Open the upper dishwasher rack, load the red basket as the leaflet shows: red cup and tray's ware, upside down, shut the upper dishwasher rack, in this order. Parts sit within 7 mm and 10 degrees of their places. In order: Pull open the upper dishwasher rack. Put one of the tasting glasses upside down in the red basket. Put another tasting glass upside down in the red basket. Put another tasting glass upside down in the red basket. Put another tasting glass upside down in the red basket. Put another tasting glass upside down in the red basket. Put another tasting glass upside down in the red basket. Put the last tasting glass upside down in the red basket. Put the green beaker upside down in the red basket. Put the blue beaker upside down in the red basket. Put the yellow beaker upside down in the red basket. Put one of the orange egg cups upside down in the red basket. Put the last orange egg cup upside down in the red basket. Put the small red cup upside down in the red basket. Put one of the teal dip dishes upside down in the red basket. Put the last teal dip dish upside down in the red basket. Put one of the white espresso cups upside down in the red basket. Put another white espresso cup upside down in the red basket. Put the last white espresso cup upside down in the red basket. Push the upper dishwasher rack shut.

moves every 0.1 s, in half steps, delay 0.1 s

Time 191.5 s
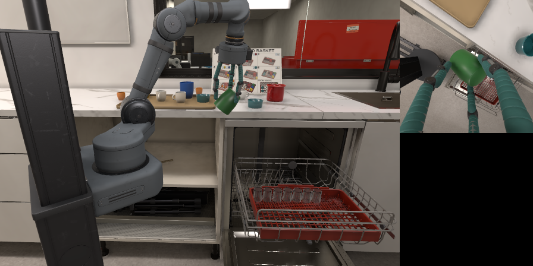C519 R530546484496598522528480594077e478484449

R622544472502498476500
R621546473502498476500
R621548476502498476500
R619552480502498476500
R621554482502498476500
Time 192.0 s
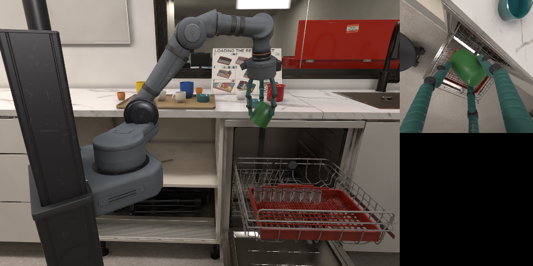C519 R563558476515596523521475594077e494491447

R619556483501498477500e562552496
R619558486499498479500e564560497
R618562487501500477500e565562496
R615564490502500479500
R613566492501498480500
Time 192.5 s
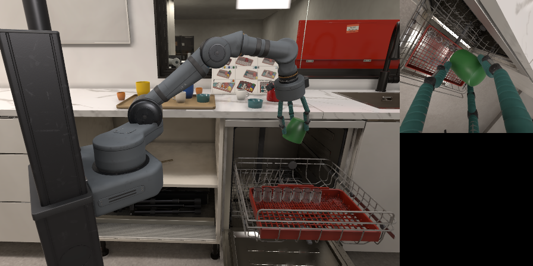C519 R595574472532592523514472595077e513505446

R613568494501498480500
R612572499501498480500
R609574501501498480500
R606576504499498479500
R592572507501500480500
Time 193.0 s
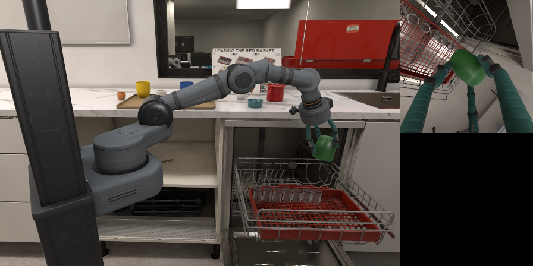C519 R624593470545586522508471595077e533526444

R578562509502500484500
R555544508502498487500
R535530505
R517512506502500496500
R504504504
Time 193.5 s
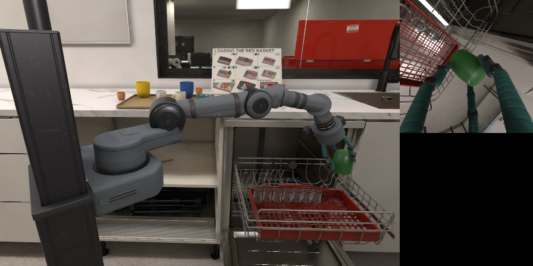C519 R643607471555581522504471596076e545543441

hold
R499500501
hold
R500510500e497512500
R500526500e497530500
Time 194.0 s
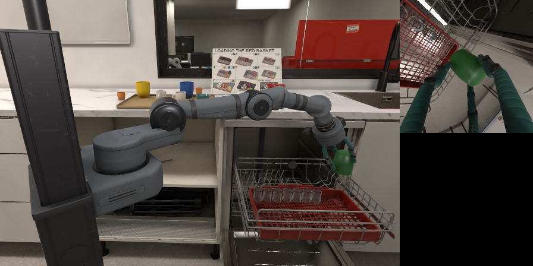C519 R643608471555580522504470595076e545544441

R500542500e497542500
R500550503e499548501
R500552503e499550501
R501548501
Re499522499
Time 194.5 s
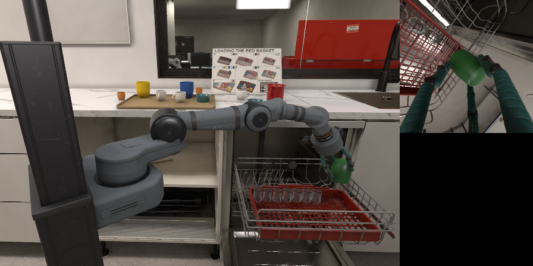C519 R643619472555580522504470595076e545555441

R500516497
R499514499
Re497512500
hold
hold
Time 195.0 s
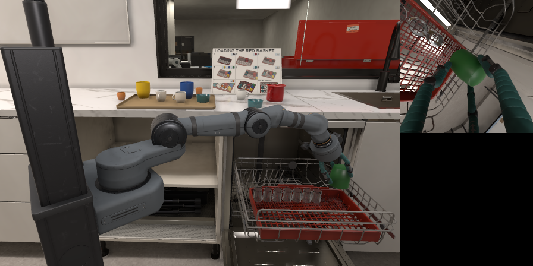C519 R643624471555580523504470595076e545560441

R499496501e496504501
Re500504500
hold
hold
R501502499
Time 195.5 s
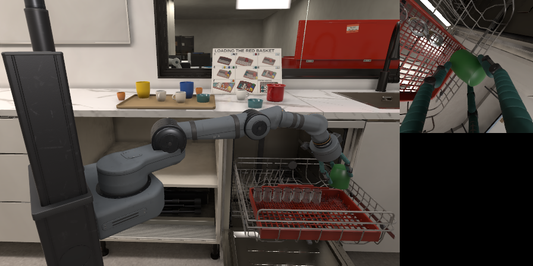C519 R643624472555580523504470595076e545561441

R501510499500500497500
R503522500
R501534501500500497500
R504548499
R503558497500500497500
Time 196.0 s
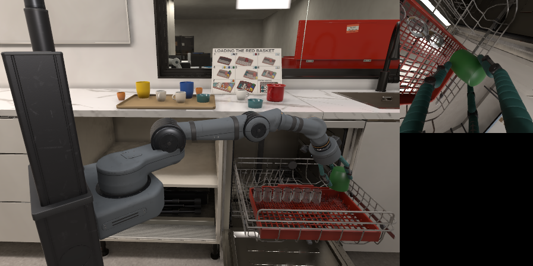C519 R643628472556579523503470595076e545563442

R501560499
R501554501
R501544501
R500532500
R500520500
